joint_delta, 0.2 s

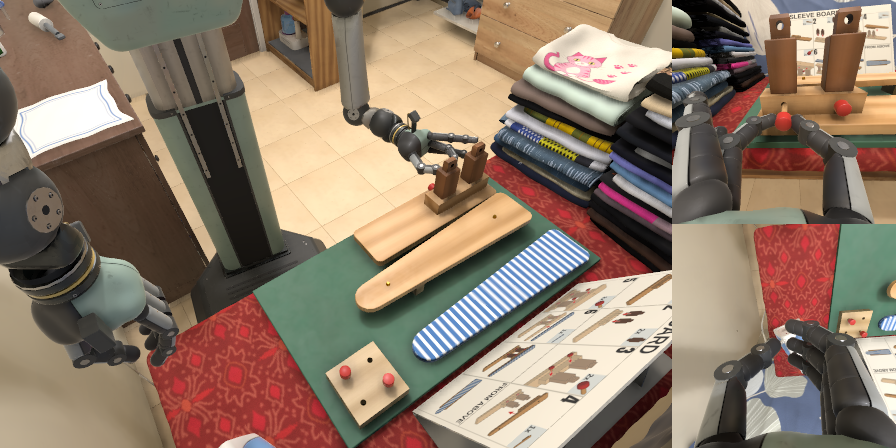R joints 112 25 -123 89 -66 20 54, 584 -171 294, 0 0 -100, -16 99 0, 6, tips 0 -13 145, 23 11 146, 0 11 146, -23 11 146. L joints -37 31 -23 70 65 34 144, 286 484 49, 98 21 2, 21 -97 -14, 12, tips 0 15 144, 23 -89 140, 0 -14 146, -23 -78 145. Torso joints 826. Camera 868 -22 730, -61 22 -76, 41 91 -6

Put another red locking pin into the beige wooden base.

R500500500500500500500501t500500500i500500500m500500500r500500500 L502501500500498499499488t500480490i500500500m500531483r500500500
